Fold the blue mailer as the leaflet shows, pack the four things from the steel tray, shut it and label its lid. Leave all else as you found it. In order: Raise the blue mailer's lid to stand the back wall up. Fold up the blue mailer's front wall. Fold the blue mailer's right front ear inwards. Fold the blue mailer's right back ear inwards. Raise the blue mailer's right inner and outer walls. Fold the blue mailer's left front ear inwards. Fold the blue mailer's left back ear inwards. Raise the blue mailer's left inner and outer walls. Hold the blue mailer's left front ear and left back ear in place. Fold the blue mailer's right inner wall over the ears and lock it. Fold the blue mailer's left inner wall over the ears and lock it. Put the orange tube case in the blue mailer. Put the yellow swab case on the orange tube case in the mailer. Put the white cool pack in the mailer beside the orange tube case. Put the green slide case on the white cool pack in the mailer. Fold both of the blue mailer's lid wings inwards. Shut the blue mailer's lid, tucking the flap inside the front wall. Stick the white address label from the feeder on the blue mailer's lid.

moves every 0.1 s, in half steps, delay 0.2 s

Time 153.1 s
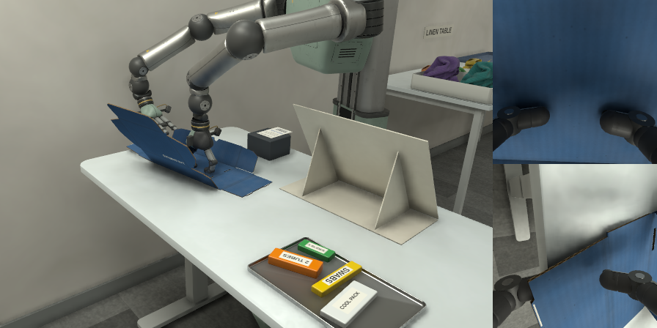C523 R421648661537585462560447440040t500470629i523601630m500528631r477600631e460545700 L466651600499600500573501432040t500530628i523398630m500472630r477399630e503537549

R507476482498496496500
R507474478498496498500t500501500
R509476477498494500500
R511476477500490500500t500502499
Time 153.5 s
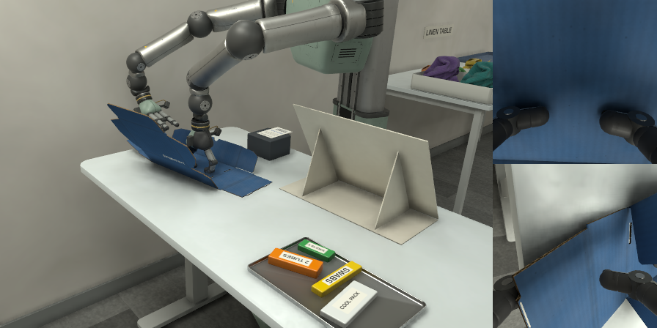C523 R422642657540583462560444443041t500469630i523601630m500528631r477600631e459543698 L466651599499600501573501432040t500529628i523398630m500471630r477399630e503537549

R513476477502488502500
R515476475504484504500
R517478477504482506500 Lm500483508
R519478477506478508500t500502499
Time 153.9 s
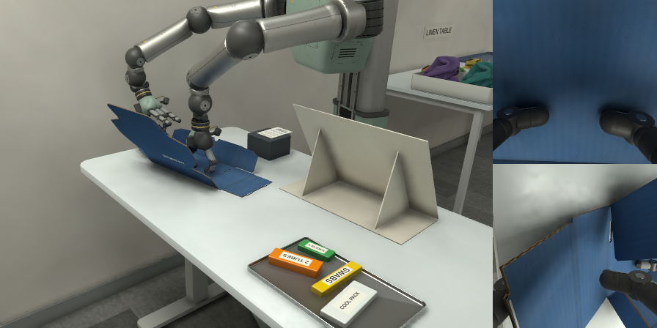C523 R423638653542583464564445447041t500469629i523601630m500528631r477600631e458539698 L466651599499600501573501432040t500529628i523398630m500471630r477399630e503537549

R519478479507478510500
R517478479507480510500
R517480479505482510500t500502500
R515482479504486508500
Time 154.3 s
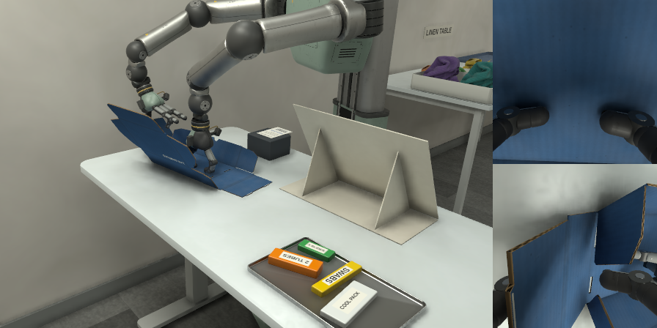C523 R427633648541588476576452456040t500470629i523601630m500528631r477600631e457533697 L466651599499600501573501432040t500529628i523398630m500471630r477399630e503537549

R509488487502492504500
R504494494
Lt500505504
hold
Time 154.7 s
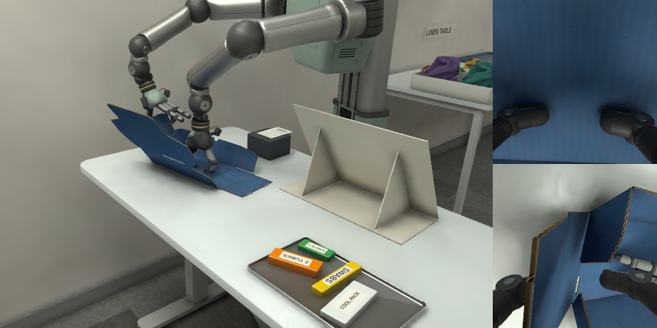C523 R430630645539590481582457462039t500471629i523601630m500528631r477600631e457529697 L466651599498600501573502432040t500529628i523398630m500471630r477399630e503537549

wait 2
R507496490502496504500
R513492483505490510500
R515488481507488510500t500500499
R515488481507490510500
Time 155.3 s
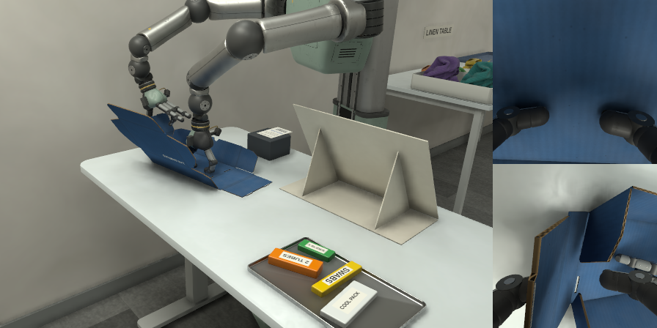C523 R430629645538591482583458463039t500471629i523601630m500528631r477600631e457528697 L466651599499600500573501432040t500530629i523398630m500471630r477399630e503537549

R517490479505492510500
R517488481503492510500t500501500
R517490483503492510500t500500501
R519492481505492510500
